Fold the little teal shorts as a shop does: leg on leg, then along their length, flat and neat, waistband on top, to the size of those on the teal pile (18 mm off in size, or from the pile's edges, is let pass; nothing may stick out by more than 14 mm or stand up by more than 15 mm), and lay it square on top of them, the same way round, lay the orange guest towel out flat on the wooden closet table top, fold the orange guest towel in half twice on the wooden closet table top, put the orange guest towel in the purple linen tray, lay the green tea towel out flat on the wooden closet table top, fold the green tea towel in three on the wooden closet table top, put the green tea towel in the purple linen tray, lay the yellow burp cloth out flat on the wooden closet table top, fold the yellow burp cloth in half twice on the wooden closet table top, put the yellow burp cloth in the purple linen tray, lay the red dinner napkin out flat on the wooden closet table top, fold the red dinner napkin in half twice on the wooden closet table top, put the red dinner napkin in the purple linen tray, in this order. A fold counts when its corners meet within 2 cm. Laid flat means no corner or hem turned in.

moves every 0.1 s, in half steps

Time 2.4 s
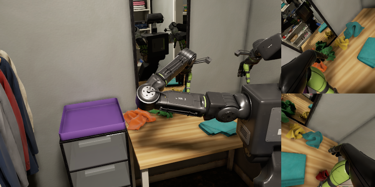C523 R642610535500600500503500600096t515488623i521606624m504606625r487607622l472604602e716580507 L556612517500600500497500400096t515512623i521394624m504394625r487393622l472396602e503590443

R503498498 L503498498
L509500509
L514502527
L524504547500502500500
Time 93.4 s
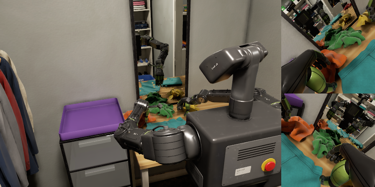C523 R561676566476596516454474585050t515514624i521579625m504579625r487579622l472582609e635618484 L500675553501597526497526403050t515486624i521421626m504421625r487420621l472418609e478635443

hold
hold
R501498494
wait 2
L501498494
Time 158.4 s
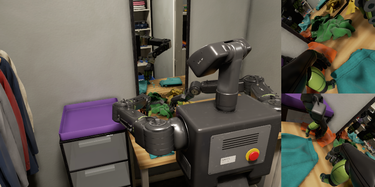C523 R547665547493600506426491567040t515519625i521574625m504574625r487575622l472577609e636605493 L504684554500600497496497400038t515480624i521427625m504427625r488426622l472424609e474616462

L503536498500498500500
L503534498
L503526498
L502518496
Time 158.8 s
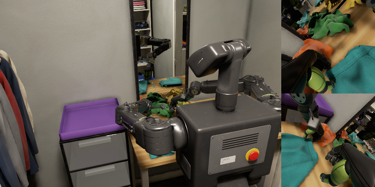C523 R547665547493600506426491567040t515519625i521574625m504574625r487575622l472577609e636605493 L505691554500600496497496400038t515480624i521427625m504427625r488426622l472424609e477620462

L500508497
hold
Lt501500500
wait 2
Li500499501
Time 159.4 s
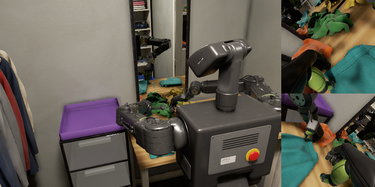C523 R547665547493600506426491567040t515519625i521574625m504574625r487575622l472577609e635605493 L505692554500600497496497400038t515480624i521428625m504427625r488426622l472424609e477621462

hold
R499500498 Lt501499501
L499504496
Li500498500
Lt500499500
hold
Lt500497499i499499500m500501500r500501500l500501500
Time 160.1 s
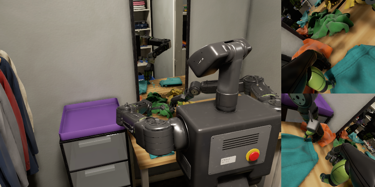C523 R547665547493600506426491567040t515519625i521574625m504574625r487575622l472577609e635605493 L505692554500600497496497400038t515480625i521428625m504427625r488426622l472424609e477621463

hold
Lt500495499i500501500r500506500l500506500
Lt501486497i500506499m500503499
Lt502474493i500513497m500506498
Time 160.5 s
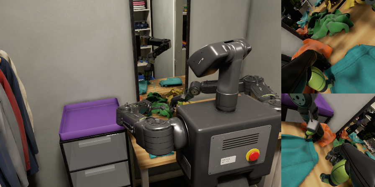C523 R547665547493600506426491567040t515519625i521574625m504574625r487575622l472577609e635605493 L505692554500600497496497400026t515471623i521430625m504429625r488432622l472430609e477621463

Lt503469489i500517496m500508498r500502500l500502500
Lt502484495i500511498r500503500l500503500
R500496497 Lt500499501i500503500m500503500r500504500l500504500
Lt500500501i500504499m500504500r500504500l500505500
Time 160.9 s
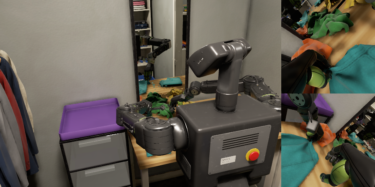C523 R547665547493600506426491567040t515519625i521574625m504574625r487575622l472577609e635605493 L505692554500600497496497400004t517455619i521439624m504434624r488435622l472433609e477621462

Lt500501501i500503499r500504500l500504500
Lt501491497i500508498m500506499r500504500l500503500
Lt501490496m500506499l500502500
Lt502484492i499512496m500508498l500502500
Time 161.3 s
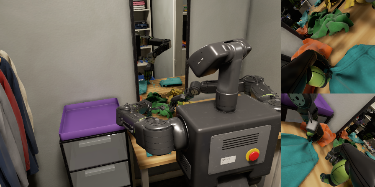C523 R547665547493600506426491567040t515519625i521574625m504574625r487575622l472577609e635605493 L505692554500600497496497400001t517455620i521440624m504438624r488440622l472437609e477621462

Lt502482491i499514496m501508498r500502500l500502500
Lt502481491i499514495l500502500
Li499515495m501507498r500502500l500502500
Lt502480490i499516494m500507498r500502500l500503500
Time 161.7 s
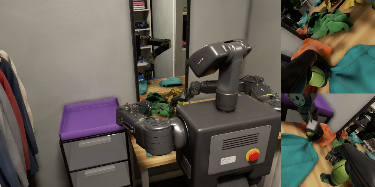C523 R547665547493600506426491567040t515519625i521574625m504574625r487575622l472577609e635605493 L505692554500600497496497400000t517454620i521440624m504440624r488442622l472440609e477621462

Lm500508498r500502500
Lt503479489i500517493m500508497r500502500l500502500
Lr500502500
Ll500501500
Lt502479489
hold
Li497518493
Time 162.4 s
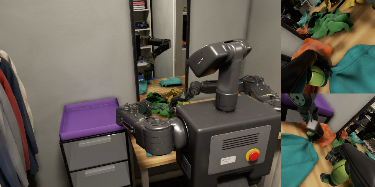C523 R547665547493600506426491567040t515519625i521574625m504574625r487575622l472577609e635605493 L505692554500600497497497400000t517453620i523440625m504441624r488445622l472443609e477621462

Lm501508497l500501500
L501494494r500501500
L501482492t503478489
L505466489i500519493m500508497
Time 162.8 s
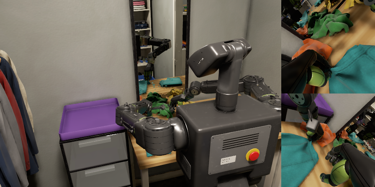C523 R547665547493600506426491567040t515519625i521574625m504574625r487575622l472577609e635605493 L505691553500600497497497400000t515453620i520440625m504442624r488445622l473443609e476620462

L508448487t504478488
L510438483m500509497r500501500l500501500
L510438480t504478488i499520492
L510438480r500501500
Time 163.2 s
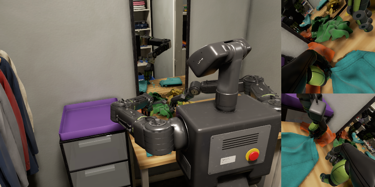C523 R547665547493600506426491567040t515519625i521574625m504574625r487575622l472577609e635605493 L507678550500600497497497400000t516453621i521440626m504443624r488446622l473444609e470612460

L510440480504502499500i499520492r500501500l500501500
L511442477507504500500t504477488m501508497
L511444475510504500500l500501500
L513442473512504499500i497521492m501508496r500501500
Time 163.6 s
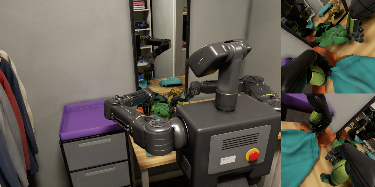C523 R547665547493600506426491567040t515519625i521574625m504574625r487575622l472577609e635605493 L509668546500600502494502400000t516452621i523440626m504443625r488447622l473445609e465608458

L514442472510504497500m500509496l500501500
Re497502502 L516442471509506499500t503477487r500501500l500501500e479472485
L516444471509506499500i499522491r500501500e482470486
L518446467510504500500m501509496l500501500
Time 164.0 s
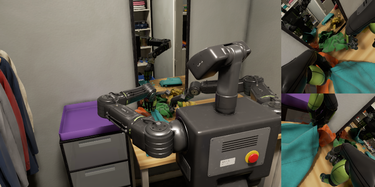C523 R547666547493600506426491567040t515519625i521574625m504574625r487575622l472577609e635606493 L512656541501600510491510401000t516452621i523441626m503444625r488448622l473446609e459602453

L518444467510504500500r500501500
L516454468509504499500r500501500l500501500
L514466475506504498500t503478488i490514494m501510496l500501500
L510478483504502499500
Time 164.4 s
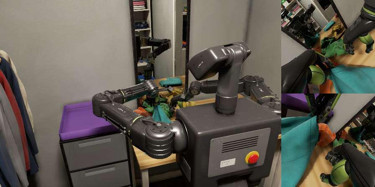C523 R547665547493600506426491567040t515519625i521574625m504574625r487575622l472577609e635606493 L516646535502599517488517402000t515449620i528446625m504444625r488449622l473447609e456599450

Li492516493
Li497520491r500501500
Lm502512494l500501500
Lt508479488
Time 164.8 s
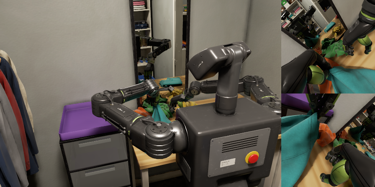C523 R547665547493600506426491567040t515519625i521574625m504574625r487575622l472577609e635606493 L516645534502598518488518402000t510448620i519443626m503442627r488450622l473448609e455599450

hold
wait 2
L500498483
L500498466
L499500448
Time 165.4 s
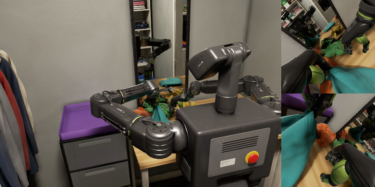C523 R547665547493600506426491567040t515519625i521574625m504574625r487575622l472577609e635606493 L516645531502598518488518402000t510448620i519443626m503442627r488450622l473449609e454599448

L498502437
L499504434e476498473
Re496508501 L500506438e479498475
R500498500500494500500 L500510443498502501500e481502477
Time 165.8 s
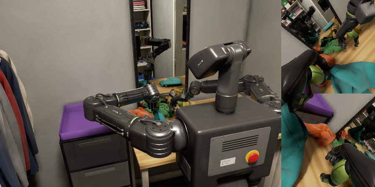C523 R547665547493600506426491567040t515519625i521574625m504574625r487575622l472577609e635605493 L516646518502598518488518402000t510448620i519443626m503442627r488450622l473449609e448599442

R502502499500488500500 L500516446e481508477
R498496501501480502500 L502516449500504500500
R496504501500474500500 L502526449500506500500
R492504506500472500500 L505536452500506500500
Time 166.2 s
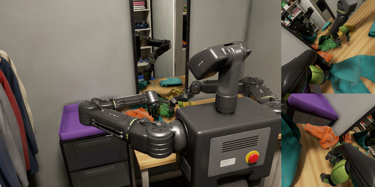C523 R546666547492600505418491556040t515519625i521574625m504574625r487575622l472577609e635608493 L516651507503598518485518403000t509448620i519443626m503441627r488450622l473449609e444601437

R491508509502470499500 L506544454497506500500
R488510511502470499500 L507552455497506500500
R487510512500472500500 L507554458500506500500
R487508509500476500500 L505544466500506500500
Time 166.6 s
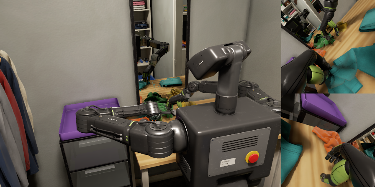C523 R544668550492600503408491537040t515519625i521574625m504574625r487575622l472577609e629614494 L517662498503598517481518403000t509448620i519443626m503441627r488450622l473449609e442608433

R492504506500482500500 L505532476e499514496
R497502502 L505516486
hold
hold
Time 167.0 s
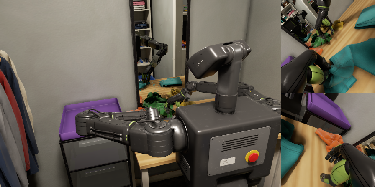C523 R542669551492600502405491530040t515519625i521574625m504574625r487575622l472577609e625616494 L518666495504598517480517404000t509448620i519443626m503441627r488450622l473449609e441610432

hold
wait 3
L503498500
hold
L502498499
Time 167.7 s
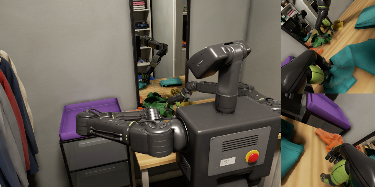C523 R542669551492600502405491530040t515519625i521574625m504574625r487575622l472577609e625616494 L518666495504599517480517404000t509448620i519443626m503441627r488450622l473449609e441610432

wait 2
R501498492 L500492493
R499498486 L498482487498500501500
R497500480 L497470480497500502500
R499502476 L497464475496502501500
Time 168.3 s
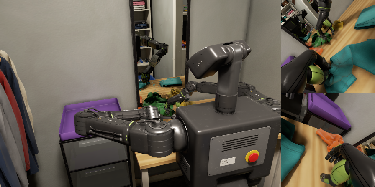C523 R542669549492600503405491530040t515519625i521574625m504574625r487575622l472577609e627615494 L517663493503599516480516403000t509448620i519443626m503441627r488450622l473449609e441608431

R500502473 L496462471494500502500
R497500472 L496462471494500502500
R497498472 L496462471494500502500
R498500474 L494464472494500502500
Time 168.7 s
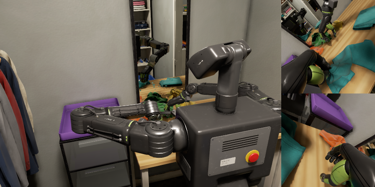C523 R541670543492600503405491530040t515519625i521574625m504574625r487575622l472577609e630615494 L516656487502599511479512403000t509448620i519443626m503441627r488450622l473449609e439603428

R499500478 L497470475
R499500486e503494500 L499480481496500501500
Re501494502 L500488490e498486497
hold
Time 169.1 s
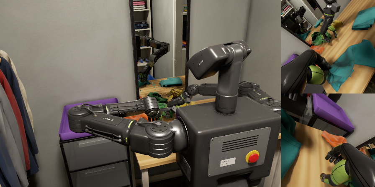C523 R541670541492600503405491530040t515519625i521574625m504574625r487575622l472577609e631614494 L515651483502600509480509403000t509448620i519443626m503441627r488450622l473449609e438600426

R502498496
hold
hold
hold
hold
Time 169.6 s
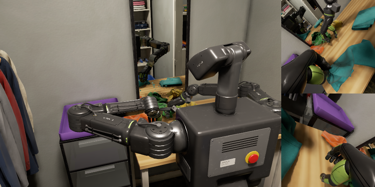C523 R541670540492600502405491530040t515519625i521574625m504574625r487575622l472577609e632614494 L515651483502600509479509403000t509448620i519443626m503441627r488450622l473449609e438600426

R485502486500494500500
R466508470500490500500
R448514456502486499500
R439520448500484497500 L500498497
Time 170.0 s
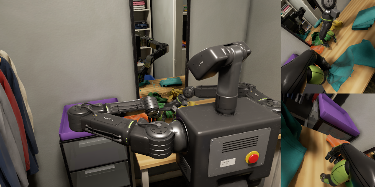C523 R531674532493600502402492520040t515519625i521574625m504574625r487575622l472577609e625616494 L515651483502600509479509403000t509448620i519443626m503441627r488450622l473449609e438600426

R437524447500482497500e448512503
R443524453499480498500e448514501
R454524457500480500500
R463526463502480499500
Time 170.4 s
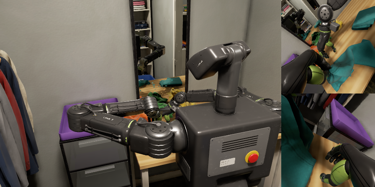C523 R521679524494600501401494508040t515519625i521574625m504574625r487575622l472577609e617618494 L515651483502600509479509403000t509448620i519443626m503441627r488450622l473449609e438599426

R475526469500482497500
R484528475499486498500
R492528479500492500500
R496528481
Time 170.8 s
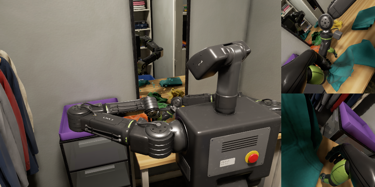C523 R517685519495600500400495499040t515519625i521574625m504574625r487575622l472577609e612623493 L515651483502600509479509403000t509448620i519443626m503441627r488450622l473449609e438599426

R500530483
R502532486
R501526492
R501518494t500500499
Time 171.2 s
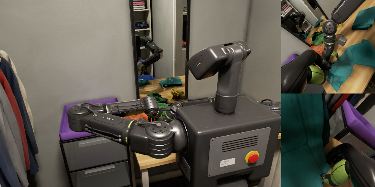C523 R517691517495600500400495499040t515519625i521574625m504574625r487575622l472577609e612627492 L515651483502600509479509403000t509448620i519443626m503441627r488450622l473449609e438599426

R502510496
hold
Rt501501500
hold
Rt501503500i500499500r500495500l500495500
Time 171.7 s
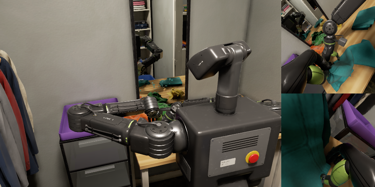C523 R517691517495600500400495499041t514518624i521574625m504574625r487574622l472577609e611627492 L515651483502600509479509403000t509448620i519443626m503441627r488450622l473449609e438599426

Rt502509499i500496500m500498500
Rt502516498i499493499m500496499
Rt502517497i499492499m500495499r500498500l500498500
Rt501514497i500493498m500495499r500497500l500497500
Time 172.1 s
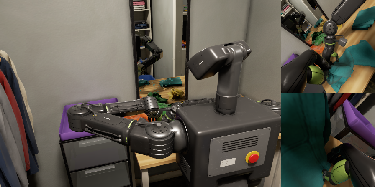C523 R517692517495600500400495499021t516533622i520567624m504570624r487569622l472571609e611627492 L515651483502600509479509403000t509448620i519443626m503441627r488450622l473449609e438599426

Rt501509498i500494499m500495500r500496500l500495500
Rm500496500r500496500
Ri500496500m500496500r500496500l500496500
Rt500504500i500496500m500496500r500496500l500497500
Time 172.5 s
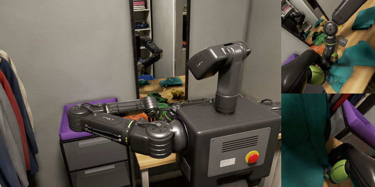C523 R517692517495600500400495499011t516538621i521561624m504566625r487564622l472566609e611628492 L515651483502600509479509403000t509448620i519443626m503441627r488450622l473449609e438599426

Rt500505499m500496499l500497500
Rt500506499i500496499m500495499r500497500l500497500
Rt500506498i500496499m500495499r500497500l500497500
Rm500495499r500497500l500497500
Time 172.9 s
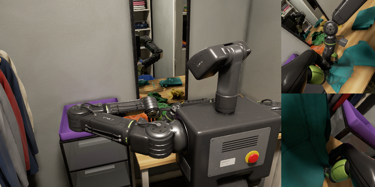C523 R517692517494600500400494499005t517540621i521557623m504564625r487560622l472562609e611628492 L515651483502600509479509403000t509448620i519443626m503441627r488450622l473449609e438599426

Rt500506499m501495499
Rt500505499i500498500
Rm501495499r500499500l500499500
Rt500506498i500496499m500495499r500498500l500498500
Rm500496499
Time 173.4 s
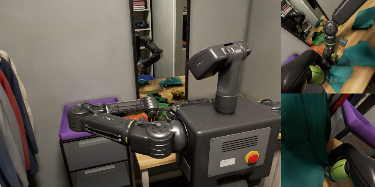C523 R517692517495600500400495499002t517542621i521557624m504561624r488557622l472559609e611628492 L515651483502600509479509403000t509448620i519443626m503441627r488450622l473449609e438599426

Rt500506498i500496499m500496499r500498500l500498500
hold
Rt500507498i500495499m500496499r500499500
Rr500499500l500499500
Rr500499500
Rt500508497i499494498m500496499r500498500l500498500
R504500499
R512488503501506502500e511486505 L501494502
R523470508500512503500m500496499e529474509 L501488504503500500500
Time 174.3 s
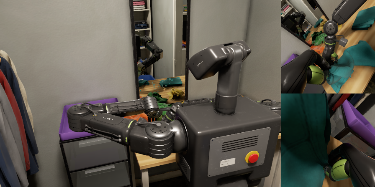C523 R517691517494600501400494500000t516542622i521557624m504558624r488554622l472556609e612626493 L515651483502600508479509403000t509448620i519443626m503441627r488450622l473449609e438599426

R534448512501520504500e547462510 L500480507
R544434513502526506500t500508497e560452508 L498476507503500500500
R545422511501528509500e564446506 L494472509
R543424508501528509500i500493498m500497499r500499500l500499500 L494472509504500499500
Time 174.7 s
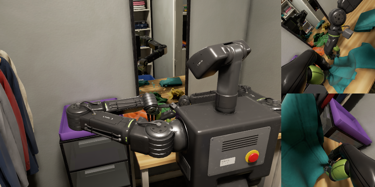C523 R525678520490599503402489518000t516542622i520557624m504557624r488554622l472556609e625616494 L514647485502599511480511403000t509448620i519443626m503441627r488450622l473449609e438597425

R544430505500528507500t501509497 L497472510
R544428505500528507500 L497466510
R544430503500528507500 L498466511503500500500
R544428500502528506500i500493498m500496499r500499500l500499500 L498464511504500499500
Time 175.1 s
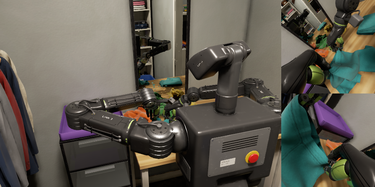C523 R534664522485599507409484537000t516542622i521556625m504557624r488553622l472555609e637608493 L513640488503599513479513403000t509448620i519443626m503441627r488450622l473449609e437595424

R542426497501524504500 L499464508503500498500
R541428495498520504500e539464486 L500462507503500498500
R540428493498518504500t501510496i499492497e538462484 L500462507505498496500
R540428493501516504500e539466482 L503460508505498496500
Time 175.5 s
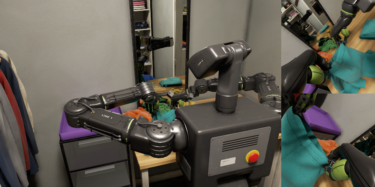C523 R543648521483598509417481552000t516542622i521556625m503556625r488552622l472554609e647601490 L513633490505599516480516403000t509448620i519443626m503441627r488450622l473449609e437592423

R542430489501516504500e537472480 L503458508505498496500
R541426485498516504500e535470480 L505454506505500496500
R539426482498516504500e532468479 L504454505502500496500
R537428480500518503500e529470479 L502454506502498496500
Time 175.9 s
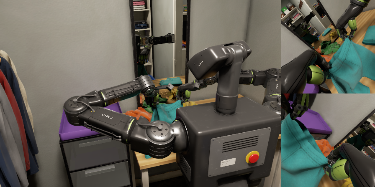C523 R551633519481597511424478562000t516542622i521556625m503556625r488552622l472554609e655594485 L513624492507598518481519404000t509449620i519443626m503441627r488450622l473449609e438590423

R537426480501518504500e529470476 L503452508505498496500
R538424477499516506500e529470476 L505450506505500496500
R538426474498516504500e527470476 L506448505505500496500
R537426473500516503500r500499500 L509444506505498496500
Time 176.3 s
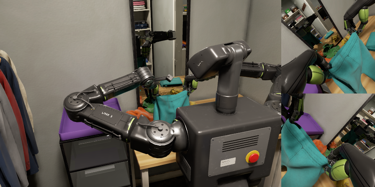C523 R559617514479597514434476571000t516542622i521556625m503556625r488552622l472554609e661588480 L514613494510597521483523404000t509449620i519443626m503441627r488450622l473449609e439586423

R536430471500516503500 L509446506503498498500
R534428472500516503500 L509444506505498496500
R529440476500514503500 L507454502
R521456482500510503500 L503466500502500496500e504482499
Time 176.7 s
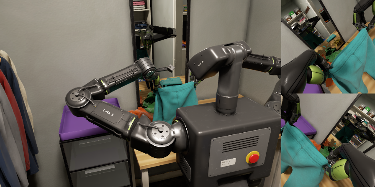C523 R567603509478596516443474578000t516542622i521556625m503556625r488551622l472554609e665583475 L516603495512596524485526405000t509449620i519443626m503441627r488450622l473449609e441582425

R510476490 L502480499e503488498
hold
hold
hold
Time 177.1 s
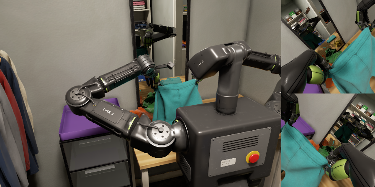C523 R568601508478596516445474579000t516542622i521556625m503556625r488551621l472554609e666582474 L516600496513596524485526405000t509449620i519443626m503441627r488450622l473449609e441581424

hold
hold
hold
L499498496
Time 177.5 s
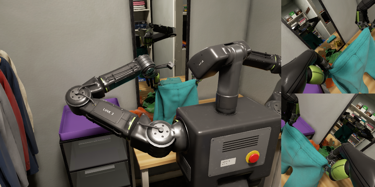C523 R568601508478596516445474579000t516542622i521556625m503556625r488551621l472554609e666581474 L516600496513596524485526405000t509449620i519443626m503441627r488450622l473449609e441581424

hold
hold
hold
hold
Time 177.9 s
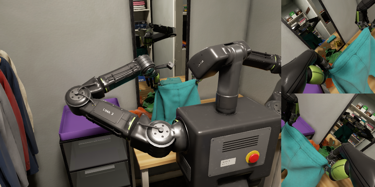C523 R568601508478596516445474579000t516542622i521556625m503556625r488551621l472554609e666581474 L516600495513596524485526405000t509449620i519443626m503441627r488450622l473449609e441581424

hold
hold
hold
hold
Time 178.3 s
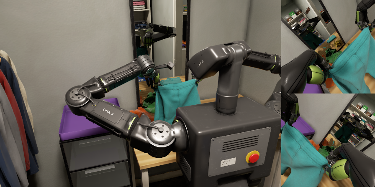C523 R568601508478596516445474579000t516542622i521556625m503556625r488551621l472554609e666581474 L516600495513596524485526405000t509449620i519443626m503441627r488450622l473449609e441581424

hold
hold
hold
hold
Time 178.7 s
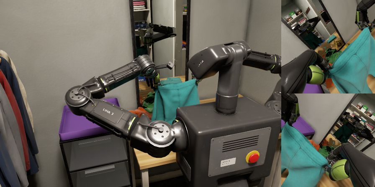C523 R568601508478596516445474579000t516542622i521556625m503556625r488551621l472554609e666581474 L516600495513596524485526405000t509449620i519443626m503441627r488450622l473449609e441581424

hold
hold
hold
hold
